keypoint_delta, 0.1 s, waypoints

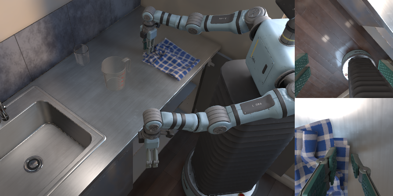R 46 1144 1274, 1 100 0, -71 1 71, 28. L 51 1076 581, 0 100 0, -12 0 99, 120. Camera 2090, 3 78 62, 100 -4 0

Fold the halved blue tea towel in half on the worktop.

R500506499499501500499501501 L500499500
